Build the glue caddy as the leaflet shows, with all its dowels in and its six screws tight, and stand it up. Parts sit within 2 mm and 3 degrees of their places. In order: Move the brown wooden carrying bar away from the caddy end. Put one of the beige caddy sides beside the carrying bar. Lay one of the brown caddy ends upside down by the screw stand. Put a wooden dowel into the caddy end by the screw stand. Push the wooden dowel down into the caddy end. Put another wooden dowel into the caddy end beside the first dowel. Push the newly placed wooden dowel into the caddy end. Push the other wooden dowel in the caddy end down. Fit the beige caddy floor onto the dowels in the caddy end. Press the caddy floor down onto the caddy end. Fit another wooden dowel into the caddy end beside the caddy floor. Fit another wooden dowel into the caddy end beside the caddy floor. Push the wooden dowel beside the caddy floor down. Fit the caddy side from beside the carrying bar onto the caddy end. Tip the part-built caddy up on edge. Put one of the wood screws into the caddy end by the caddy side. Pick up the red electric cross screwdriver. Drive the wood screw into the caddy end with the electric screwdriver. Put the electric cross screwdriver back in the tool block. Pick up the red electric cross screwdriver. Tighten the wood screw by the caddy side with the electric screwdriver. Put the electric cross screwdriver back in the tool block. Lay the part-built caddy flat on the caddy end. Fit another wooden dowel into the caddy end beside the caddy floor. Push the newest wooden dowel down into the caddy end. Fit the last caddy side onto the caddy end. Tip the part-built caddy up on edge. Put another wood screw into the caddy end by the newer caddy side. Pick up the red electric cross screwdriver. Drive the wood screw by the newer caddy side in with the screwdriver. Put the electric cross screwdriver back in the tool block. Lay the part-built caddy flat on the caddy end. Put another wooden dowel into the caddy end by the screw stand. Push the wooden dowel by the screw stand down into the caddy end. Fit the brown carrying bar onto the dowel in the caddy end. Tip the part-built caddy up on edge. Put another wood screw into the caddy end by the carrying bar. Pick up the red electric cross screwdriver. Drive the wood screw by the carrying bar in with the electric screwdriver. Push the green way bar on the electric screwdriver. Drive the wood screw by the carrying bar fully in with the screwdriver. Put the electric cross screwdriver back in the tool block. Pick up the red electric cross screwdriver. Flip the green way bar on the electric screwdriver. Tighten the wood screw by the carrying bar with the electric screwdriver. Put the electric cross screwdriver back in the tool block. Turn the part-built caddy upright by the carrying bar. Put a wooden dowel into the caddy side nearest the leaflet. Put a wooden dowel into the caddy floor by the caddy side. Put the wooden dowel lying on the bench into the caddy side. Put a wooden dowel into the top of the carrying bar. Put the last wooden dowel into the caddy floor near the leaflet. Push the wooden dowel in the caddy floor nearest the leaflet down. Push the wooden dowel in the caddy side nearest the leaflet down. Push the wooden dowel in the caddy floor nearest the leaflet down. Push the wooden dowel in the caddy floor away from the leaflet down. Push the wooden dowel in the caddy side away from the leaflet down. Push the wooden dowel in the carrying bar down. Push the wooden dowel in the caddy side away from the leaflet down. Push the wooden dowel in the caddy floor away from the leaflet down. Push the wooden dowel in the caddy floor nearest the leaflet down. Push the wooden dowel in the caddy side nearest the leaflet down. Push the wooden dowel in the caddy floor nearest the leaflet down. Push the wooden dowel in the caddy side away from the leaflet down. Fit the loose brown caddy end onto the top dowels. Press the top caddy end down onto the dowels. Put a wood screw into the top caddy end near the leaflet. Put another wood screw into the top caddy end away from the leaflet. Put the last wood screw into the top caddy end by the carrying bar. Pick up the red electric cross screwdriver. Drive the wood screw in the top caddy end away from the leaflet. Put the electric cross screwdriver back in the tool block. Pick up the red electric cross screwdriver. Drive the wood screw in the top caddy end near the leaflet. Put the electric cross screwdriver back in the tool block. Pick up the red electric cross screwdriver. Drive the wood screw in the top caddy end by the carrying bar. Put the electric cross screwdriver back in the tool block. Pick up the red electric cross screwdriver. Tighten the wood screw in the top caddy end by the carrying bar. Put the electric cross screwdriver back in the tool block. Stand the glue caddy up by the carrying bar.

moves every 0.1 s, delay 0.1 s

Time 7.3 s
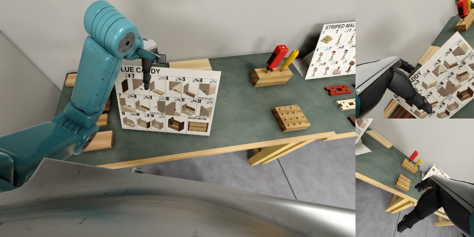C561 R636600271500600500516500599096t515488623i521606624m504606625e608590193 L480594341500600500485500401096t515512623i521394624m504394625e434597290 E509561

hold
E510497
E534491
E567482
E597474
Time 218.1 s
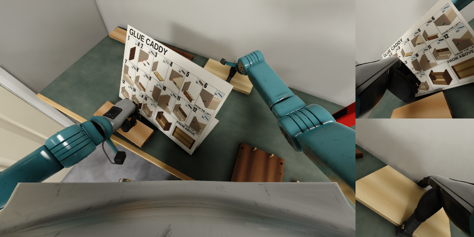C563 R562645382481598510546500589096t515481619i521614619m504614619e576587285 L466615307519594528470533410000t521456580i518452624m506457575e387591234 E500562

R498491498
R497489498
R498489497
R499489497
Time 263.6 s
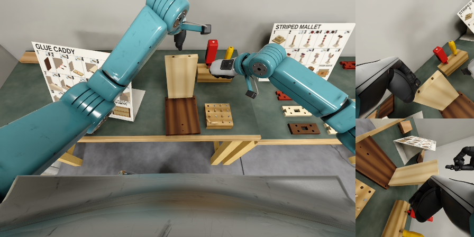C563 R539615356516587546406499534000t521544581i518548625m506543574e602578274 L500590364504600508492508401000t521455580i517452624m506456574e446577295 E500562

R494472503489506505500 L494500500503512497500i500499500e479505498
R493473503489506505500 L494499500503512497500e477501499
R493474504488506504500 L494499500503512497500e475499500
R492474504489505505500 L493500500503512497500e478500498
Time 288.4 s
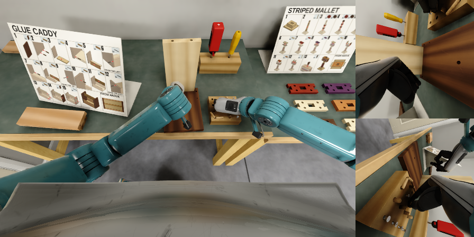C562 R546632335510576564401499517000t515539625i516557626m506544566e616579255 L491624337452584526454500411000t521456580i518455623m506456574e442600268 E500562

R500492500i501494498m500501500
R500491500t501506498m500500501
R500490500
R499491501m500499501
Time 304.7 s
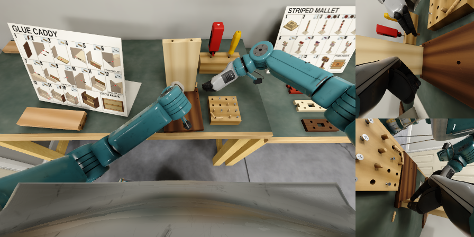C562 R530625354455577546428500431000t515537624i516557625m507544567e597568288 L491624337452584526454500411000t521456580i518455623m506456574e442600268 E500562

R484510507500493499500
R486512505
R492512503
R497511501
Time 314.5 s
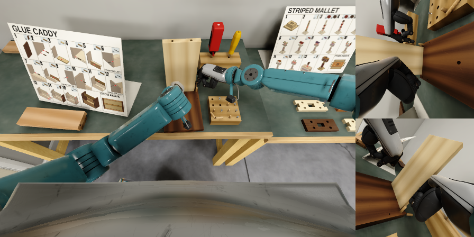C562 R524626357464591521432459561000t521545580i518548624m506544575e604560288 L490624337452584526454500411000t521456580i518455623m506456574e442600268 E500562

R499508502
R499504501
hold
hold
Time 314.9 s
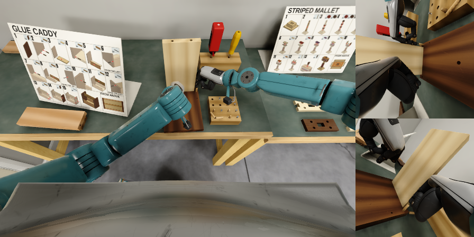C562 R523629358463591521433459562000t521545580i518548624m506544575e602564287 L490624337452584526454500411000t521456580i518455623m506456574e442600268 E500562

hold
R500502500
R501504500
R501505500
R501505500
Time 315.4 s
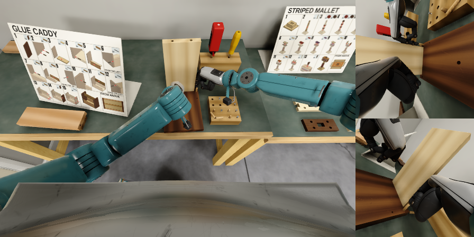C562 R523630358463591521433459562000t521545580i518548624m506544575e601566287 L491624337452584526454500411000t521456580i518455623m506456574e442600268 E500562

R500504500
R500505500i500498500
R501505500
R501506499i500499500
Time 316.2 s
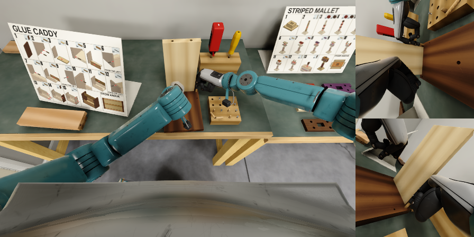C562 R524633358463590522434458562000t521544580i517548624m506544575e600570285 L491624337452584526454500411000t521456580i518455623m506456574e442600268 E500562

R502514499i499502501
R502515498
Ri500498499
Ri500498499
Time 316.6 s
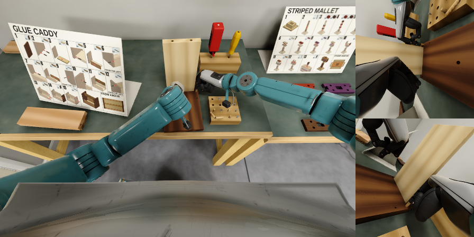C562 R524634359463590522434457562000t521544580i517550625m506544575e600572284 L491624337452584526454500411000t521456580i518455623m506456574e442600268 E500562

Ri500498499
hold
R502513498
R502515498
R503517498
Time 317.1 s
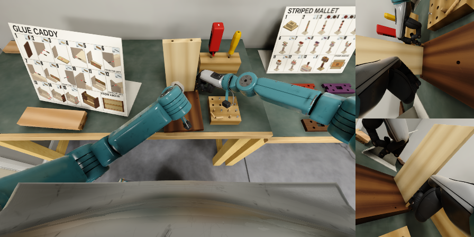C562 R524634359462590522434457562000t521544580i517547624m506544575e599572284 L491624337452584526454500411000t521456580i518455623m506456574e442600268 E500562

R503519497
R504521496
R504522496
R503523497
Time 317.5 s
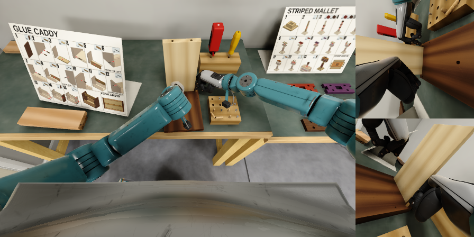C562 R524634359462590523434456562000t521544580i517547624m506544575e599574284 L491624337452584526454501411000t521456580i518455623m506456574e442600269 E500562

Ri500501500
hold
hold
R503520496
R502518496
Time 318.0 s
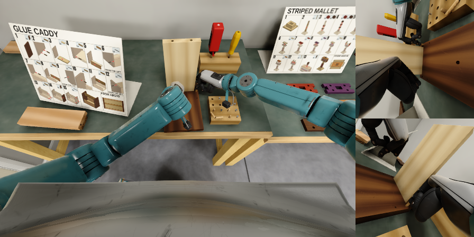C562 R524634359462589523435456562000t521544580i517548624m506544575e599574284 L491624337452584526454501411000t521456580i518455623m506456574e442600269 E500562

R501516497i499501500
R501513497
R501509497
R501506498
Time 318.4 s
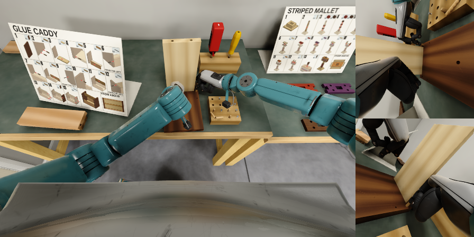C562 R524634359462590522434457562000t521544580i517548624m506544575e600572284 L491624337452584526454500411000t521456580i518455623m506456574e442600268 E500562

R501503498
R501499498
R500496499
R500492500
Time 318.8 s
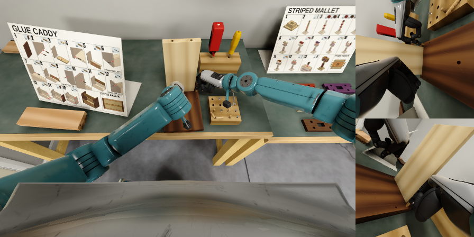C562 R524633358463591521433459562000t521544580i517547624m506544575e601569285 L491624337452584526454500411000t521456580i518455623m506456574e442600268 E500562

R501488499i500501500
R503486497
R505485494i500501500
R507486493i500501500
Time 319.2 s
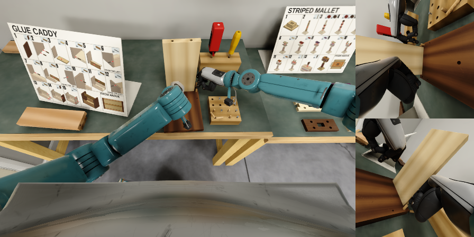C562 R525628357464591521434459562000t521544580i518546624m506544575e604562287 L491624337452584526454500411000t521456580i518455623m506456574e442600268 E500562

R506490494
R504494496i500501500
R502497498
hold
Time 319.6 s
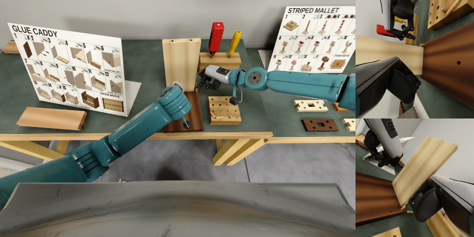C562 R527624355464591521433459562000t521544580i518545624m506544575e607558287 L491624337452584526454500411000t521456580i518455623m506456574e442600268 E500562

Ri500501500
hold
L500500500
R500496501i499503501e499500498 L500495500e506498493
R500488501e499498493 L500487500e510492488
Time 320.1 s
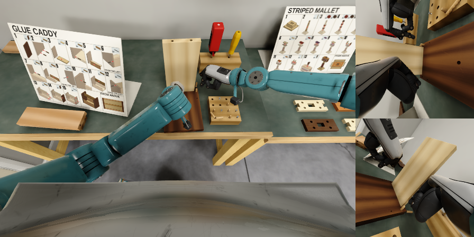C562 R527623355463591521433459562000t521544580i518545624m506544575e607557286 L490623337452584525454500411000t521456580i518455623m506456574e443600267 E500562

R500480500i500502501e499497489 L500480500e511485486
R500475499i500502501e499498485 L500475499e511481488
R500473500e498500484 L500473500e511480490
R500477500e496499486 L500477500e508480491
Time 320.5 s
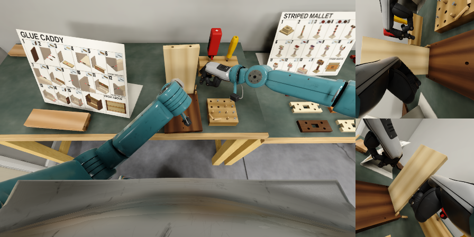C562 R525622359463591521433459562000t521544580i518547624m506544575e605564287 L489621341452584525454500411000t521456580i518455623m506456574e445602267 E500562

R500480500e495498488 L500480500e507480491
R500481500e493497489 L500481500e507480492
R500481500e492498489 L500481500e507480491
R500485500e490499489 L500484500e507481490
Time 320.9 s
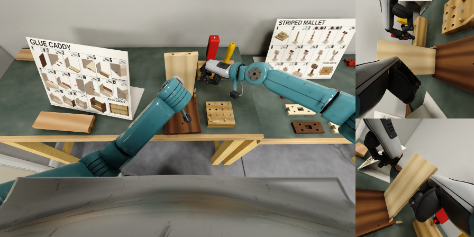C562 R527622362463591521433459561000t521544580i518547624m506544575e606572285 L490621344452584525455500411000t521456580i518455623m506456574e451602265 E500562

R500492500e489503490 L500491500e508485490
Re492506493 Le506494493
hold
hold
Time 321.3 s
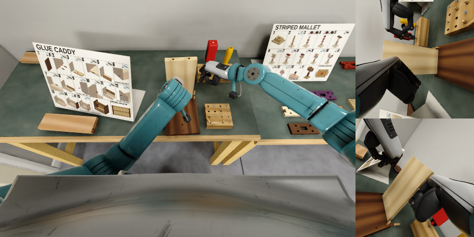C562 R523629368463591520433459561000t521544580i518547624m506544575e598582287 L487628350451584525455500411000t521456580i518455623m506456574e450606268 E500562

hold
hold
Lt500499502i499496501m500500501
Lt499500515i498482505m499499512
Lt497516537i498463505m498486534
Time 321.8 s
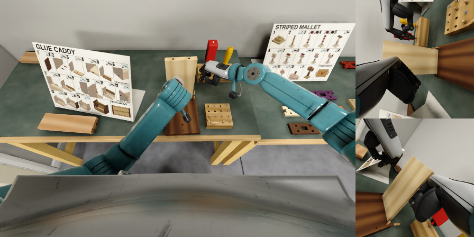C563 R525626359464591522434459563000t521544580i518547624m506544575e597581276 L488626342452584526453500412000t521456580i518455624m506456574e449605260 E500562

Lt495545541i500452501m498456546
Lt495554526i503460498m499443536
Lt497539507i503471495m500454515
Lt499518498i504484496m500476502
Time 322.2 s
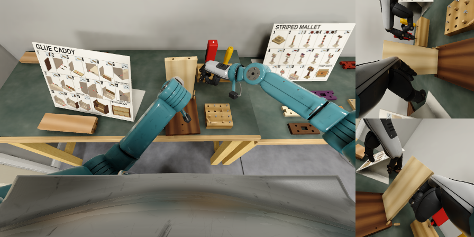C563 R525626359464591522434459563000t521544580i518547624m506544575e597581276 L488626342452584526453500412064t516494625i517411628m504418623e449605260 E500562

Lt500506498m500491499
Lt500503499m500496500
hold
hold
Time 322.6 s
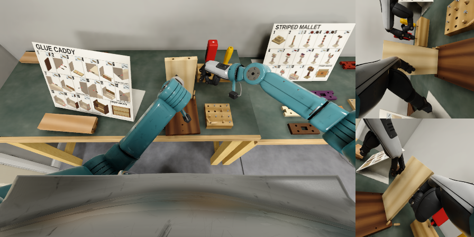C563 R525626359464591522434459563000t521544580i518547624m506544575e597581276 L488626342452584526453500412096t515512623i521398625m504393625e449605260 E500562

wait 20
R504499494 L491501495499499497500e489502499
R509498487 L481502490498497494500e474504498
R514497480 L469505485497495490500e458504496
R516496476 L460507481495493487500e445502494
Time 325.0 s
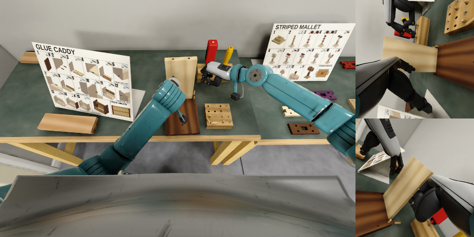C563 R526626356464591522434459563000t521544580i518547624m506544575e600580274 L484626339455586524454501411096t515512623i521398625m504393625e444606259 E500562

R515496475 L455509479494493485500e444500487
R512497475500499500500 L455509478494493485500e452501476
R506497478502494498500 L456509478495493486500e460500468
R501498481505488495500 L456508478495492486500e463497465
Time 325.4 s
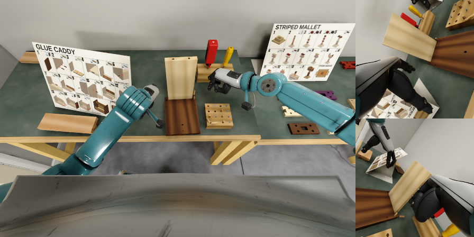C563 R533624344464591522433459562000t521544580i518547624m506544575e611577264 L464630329475596512465502406096t515512623i521398625m504393625e417606250 E500562

R496499482506485494500 L455508478494492486500
R493499483506485494500 L454508479494493486500
R491499483506485494500 L454507484496494488500
R490498483506485494500 L454506491497495492500
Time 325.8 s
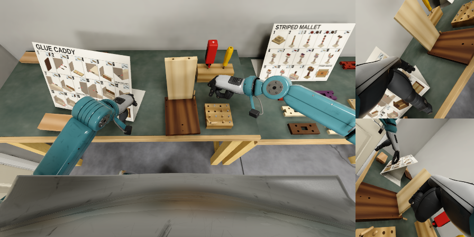C563 R532624338467592523420460545000t521544580i518547624m506544575e612576264 L448634321492600503474501403096t515512623i521398625m504393625e405604238 E500562

R490498483506485495500 L453505497498496496500
R490498484506486494500 L451505502499497499500
R490498484506486494500 L451506504500498500500
R490498484506485494500 L451506504500498500500
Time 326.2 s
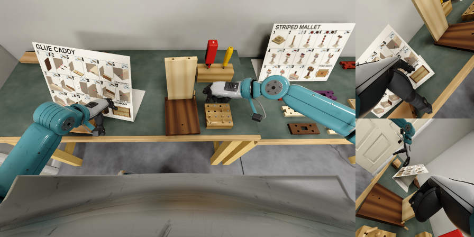C563 R527623330471592525408466520000t521544580i518547624m506544575e612575265 L425636320500600500481500402096t515512623i521398625m504393625e389594230 E500562

R491499484506485494500 L452505503500498500500
R491499484506486494500 L452505503500498500500
R491498484506486495500 L451505505500497501500
R490497484506485495500 L449505506
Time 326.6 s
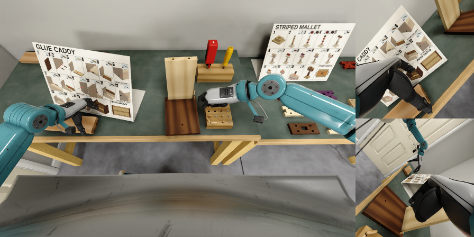C563 R523622323473592528404473496000t521544580i518547624m506544575e611575266 L404639321501600500483500401096t515512623i521398625m504393625e381586228 E500562

R491498484506485494500 L449506506500498500500
R491499484506485494500 L450507505500497500500
R491499484506486494500 L450507505
R491498484506486494500 L451507506500498501500
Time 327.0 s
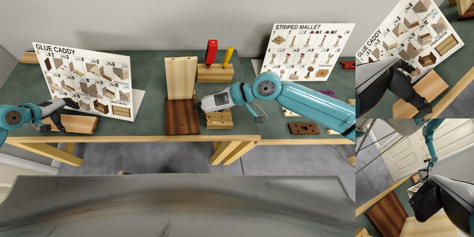C563 R519621316475592530405483473000t521544580i518547624m506544575e609574269 L382641324501600500487500401096t515512623i521398625m504393625e376580230 E500562

R490498484506486494500 L456510506500498501500
R490499484506486494500 L463515506501498500500
R492499486505488495500 L475517507
R494499490504490496500 L486517508
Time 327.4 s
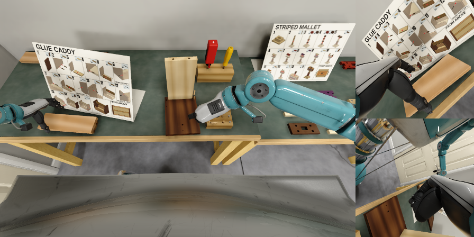C563 R515621310476591534412495453000t521544580i518547624m506544575e607574272 L365646327501600500490500401096t515512623i521398625m504393625e376580237 E500562

R496500493502493497500 L494515507
R498499495501495498500 L499512504
R499499497 L501507502
hold
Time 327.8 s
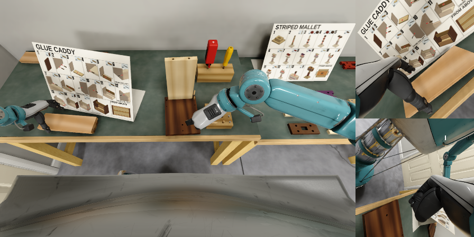C563 R513620307477591535417500444000t521544580i518547624m506544575e606574274 L362652329501600500490500401096t515512623i521398625m504393625e379583241 E500562

hold
L500500500
hold
Rt500500507i499508503m500500503
Rt498493527i499526505m499503519
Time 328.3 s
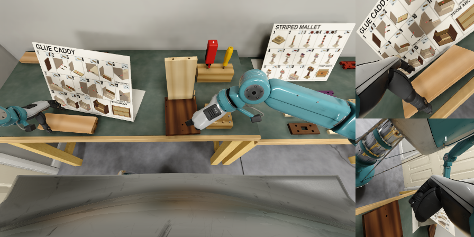C563 R513620307477591535417500444000t521544580i518548624m506544575e606574274 L362652330500600500490500401096t515512623i521398625m504393625e379583241 E500562

Rt496470542i501538504m498523541
Rt495452535i503545499m498547544
Rt496452516i504535495m499558529
Rm500534509
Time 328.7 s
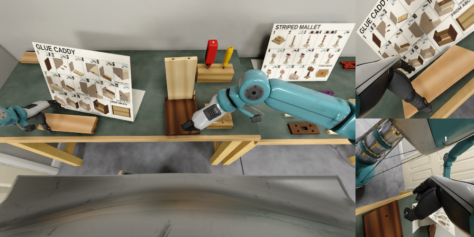C563 R513620307477591535417500444060t516509625i519593628m504576622e606574274 L362652330500600500490500401096t515512623i521398625m504393625e379583241 E500562

Rt499487497m500520500
Ri501502499
hold
hold
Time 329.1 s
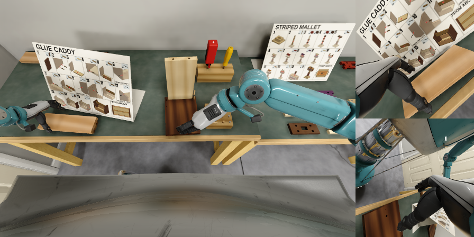C563 R513620307477591535417500444096t515489623i521605624m504605625e606574274 L362652330500600500490500401096t515512623i521398625m504393625e379583241 E500562

hold
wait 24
L500509500t500499501i500497499m500502500
L500518500t500498501i500498500
L501522500m500502500
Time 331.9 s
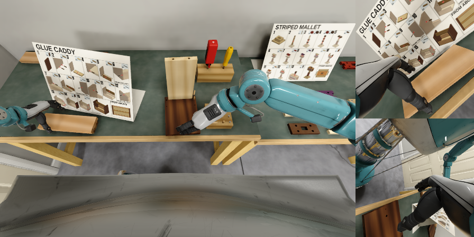C563 R513620307477591535417500444096t515488623i521606624m504606625e606574274 L362655330500600500490500401096t515512623i521397625m504394625e380584243 E500562

L501520499
L501512499
L500504500
hold
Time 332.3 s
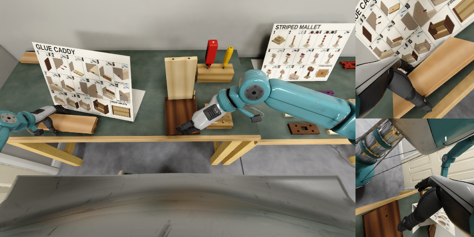C563 R513620307477591535417500444096t515488623i521606624m504606625e606574274 L363662329500600500490500401096t515510624i521396625m504395625e383587244 E500562

hold
Lt500496501i500504501m500502500
Lt500493501i500507501m500505500
Lm500505500
Lt500496500i500504500m500505500
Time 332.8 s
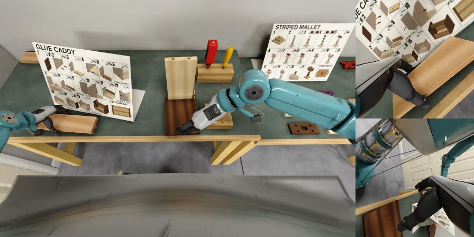C563 R513620307477591535417500444096t515488623i521606624m504606625e606574274 L363662329500600500490500401088t515504625i521403626m504400625e383587245 E500562

Lt500497500i500503500m500505500
Lt500497500i500503500m500505500
Lt500496500i500504500m500505500
Lm500505500
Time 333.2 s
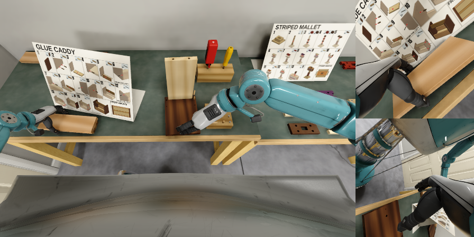C563 R513620307477591535417500444096t515488623i521606624m504606625e606574274 L363662329500600500490500401079t515500625i521406626m504406625e383587245 E500562

Lt500497500i500498500m500505500
Lt500496500i500502500m500501500
Lt500480501i500513501m500506500
Lt501465497i500523499m500511499
Lt502459495i499526499m500514499
Lt502459494i499526498m500515498
Li499526498
hold
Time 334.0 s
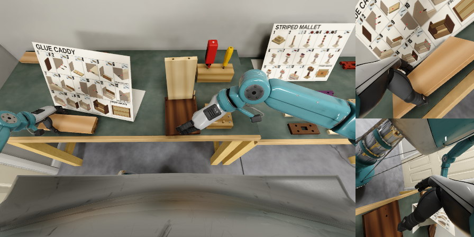C563 R513620307477591535417500444096t515488623i521606624m504606625e606574274 L363662329500600500490500401073t515497625i521409626m504408625e383587245 E500562

hold
L500498499
L499496499
L499492498
L500490497
R500500500 L500490497
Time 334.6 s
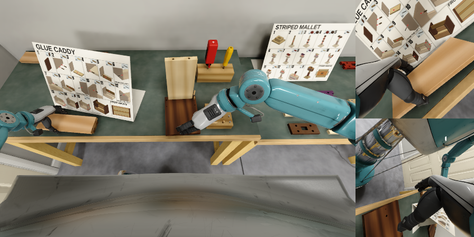C563 R513620307477591534417500444096t515488623i521606624m504606625e606574274 L362660329500600500490500401073t515497625i521409626m504408625e382586243 E500562

L499490498
L499491498
L501492498
L501494498
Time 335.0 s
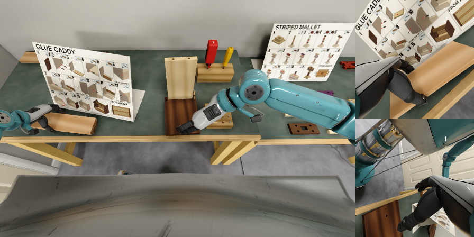C563 R513620307477591535417500444096t515488623i521606624m504606625e606574274 L362656328500600500490500401073t515497625i521409626m504408625e379584240 E500562

L500495499
hold
hold
hold
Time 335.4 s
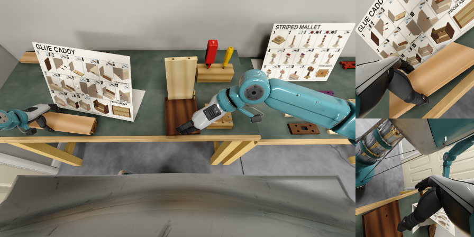C563 R513620307477591535417500444096t515488623i521606624m504606625e606574274 L362654327500600500490500401073t515497625i521409626m504408625e379583239 E500562

hold
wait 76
Lt502454491i500530497m500517499
Lt502450489i500533496m500518498
L501497499t503449488
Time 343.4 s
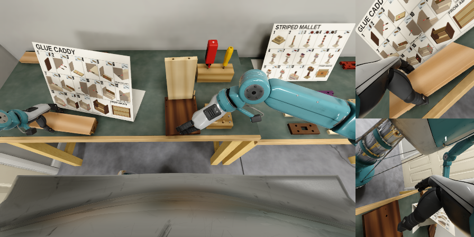C563 R513620307477591535417500444096t515488623i521606624m504606625e606574274 L362654327500600500490500401073t515497625i521409626m504408625e379583239 E500562

L501494498i499534496m501519498
L500490497
L499488497
L499487498
